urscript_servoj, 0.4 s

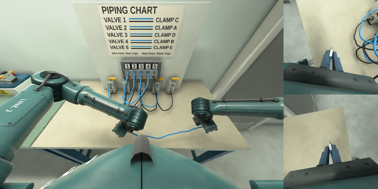R joints 85 58 -115 125 57 -99 157, 345 -342 100, 6 -55 -83, -100 -10 0, 11. L joints 82 16 -111 119 63 -108 166, 344 118 105, 30 49 -82, 86 -52 0, 11. Torso joints 487. Base. Head 0 45. Camera 111 0 568, 71 0 -71, 0 -100 0
servoj([1.4906, 1.0174, -2.0049, 2.1879, 0.9916, -1.7363, 2.7467]) # right
rq_move(229) # right
servoj([1.4388, 0.2709, -1.9399, 2.0796, 1.1075, -1.8841, 2.9057]) # left
rq_move(229) # left
set_torso([0.487])
set_base([0.000, 0.000, 0.0000])
set_head([-0.0007, 0.7866])

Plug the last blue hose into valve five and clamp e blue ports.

servoj([1.5355, 1.0175, -1.9896, 2.2142, 1.0055, -1.7650, 2.6865]) # right
rq_move(255) # right
servoj([1.5326, 0.2539, -1.9326, 2.0957, 1.1787, -1.8614, 2.8696]) # left
rq_move(255) # left
set_torso([0.486])
set_base([0.000, 0.000, -0.0001])
set_head([-0.0007, 0.7843])
